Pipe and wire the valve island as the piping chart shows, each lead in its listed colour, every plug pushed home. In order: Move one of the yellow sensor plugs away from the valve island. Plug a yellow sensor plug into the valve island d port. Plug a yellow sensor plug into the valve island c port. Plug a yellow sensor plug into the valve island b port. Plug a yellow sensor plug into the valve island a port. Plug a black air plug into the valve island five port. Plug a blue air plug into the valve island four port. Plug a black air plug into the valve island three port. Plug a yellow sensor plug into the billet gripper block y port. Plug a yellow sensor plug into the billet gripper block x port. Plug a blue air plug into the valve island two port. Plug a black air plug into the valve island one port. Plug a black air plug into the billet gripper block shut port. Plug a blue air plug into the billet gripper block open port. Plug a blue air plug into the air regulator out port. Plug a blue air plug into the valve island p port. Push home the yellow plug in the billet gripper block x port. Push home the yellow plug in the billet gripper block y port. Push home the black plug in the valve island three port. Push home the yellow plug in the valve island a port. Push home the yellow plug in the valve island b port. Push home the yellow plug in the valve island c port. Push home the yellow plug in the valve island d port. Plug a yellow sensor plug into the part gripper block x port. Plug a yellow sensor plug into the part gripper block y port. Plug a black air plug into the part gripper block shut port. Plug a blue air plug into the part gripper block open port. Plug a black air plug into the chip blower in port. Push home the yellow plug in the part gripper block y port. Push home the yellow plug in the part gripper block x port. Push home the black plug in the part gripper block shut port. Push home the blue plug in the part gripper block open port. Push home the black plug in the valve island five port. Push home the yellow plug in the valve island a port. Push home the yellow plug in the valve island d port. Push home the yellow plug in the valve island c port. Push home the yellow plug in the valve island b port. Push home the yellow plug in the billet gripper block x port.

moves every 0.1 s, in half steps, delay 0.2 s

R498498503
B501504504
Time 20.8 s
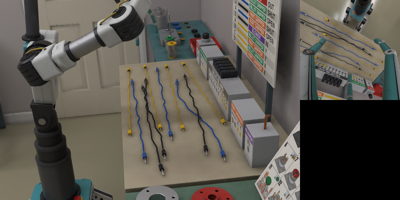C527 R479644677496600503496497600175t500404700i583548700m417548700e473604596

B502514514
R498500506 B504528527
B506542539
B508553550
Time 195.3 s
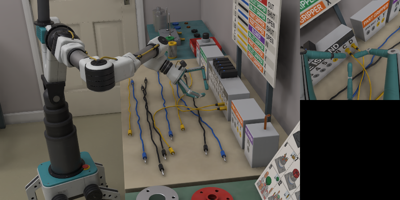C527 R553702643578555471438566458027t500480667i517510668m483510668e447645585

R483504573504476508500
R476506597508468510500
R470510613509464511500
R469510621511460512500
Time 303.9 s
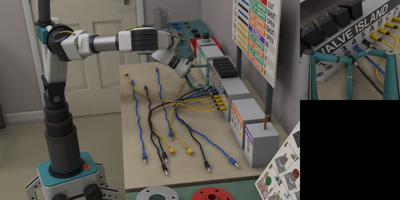C527 R563715686579555471439564454013t500499659i515510669m484510669e486630627

R494498501t500496504i496497500
Rm502498500
Rm502499500
Rt500502501i499500499m501500499
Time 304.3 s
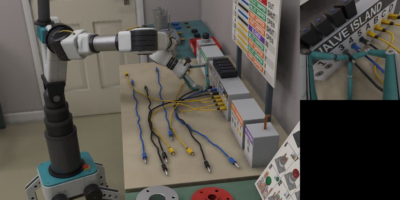C527 R561715686579554471439567457015t500489666i514508668m487508668e486630627

Rt500504498i494497496m506497496
Rt500509494i487493492m513493492
Rt500513491i481489488m519490488
Rt500508495i484492491m516493491
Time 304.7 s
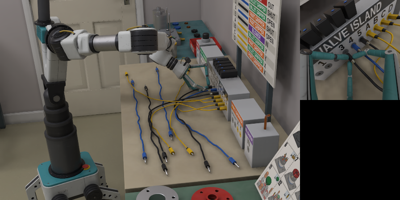C527 R561715686579554471439567458013t500490667i513507668m487507668e486630627

hold
Rt500504499m515494491
Rt500503500i485494491
Rt500502500i486495491m515495491
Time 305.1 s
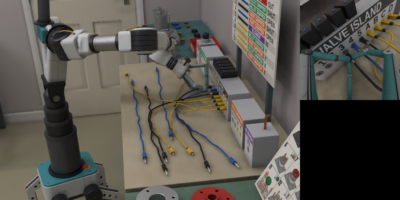C527 R561715686579554471439567457008t500495662i512505667m488505667e486630627

Rm514495491
Rt500501501m514496492
hold
Rt500500502
Ri486496491
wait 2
Rt500503499i484495489m517495489
R499496502t500509495i477491483m524491483
R500496500t500511494i475490481m525490481
R503494502m526490481
R506494502t500510495
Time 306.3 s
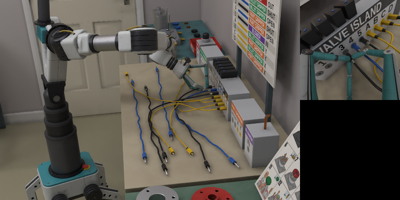C527 R561715686579554471439567457008t500494664i512505667m488505667e486630627

R511494502t500508496i474489481
R515496503t500508497
R518496502t500506498i474489481
R519496503
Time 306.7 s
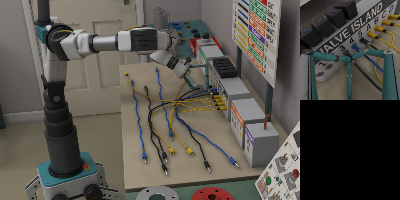C527 R562714686579554471439566457007t500497662i512506667m488506667e486630627

R521496502
R518496502t500505500i474489480m526489481
R513494502501500498500
hold
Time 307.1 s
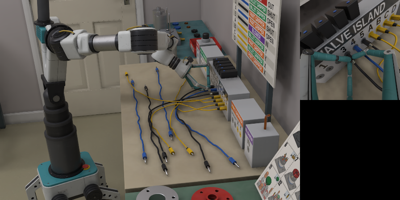C527 R564714686579554471439566457007t500497662i512506667m488506667e486630627

hold
Rt500504500m527489480
hold
Rt500503501i473490479
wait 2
Rt500502502i473490478m527490479
R508496503
R506496502
R503496502
R496496502t500501504
R492496502
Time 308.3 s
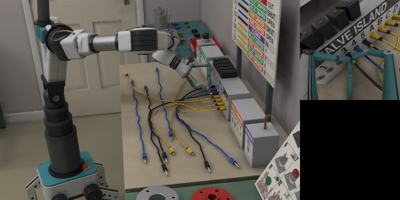C527 R565714686579554471439567458007t500497662i512506667m488506667e486631627

R490498501
R490498501t500501503i472490477m528490478
hold
Ri472491476m528490476
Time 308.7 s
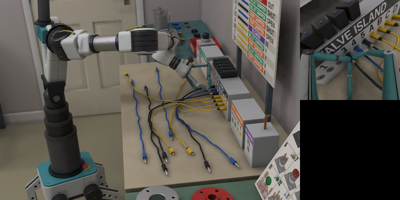C527 R565714686579554472439567458007t500496663i512506668m488506668e486631627

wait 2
Rt500499503i476493480m524493481
Rt500497503i480495485m520495485
Rt500499502i489497493m511497493
R489496502t500502499i500500501m500500501
R479488506t500502498i501501501m499501501
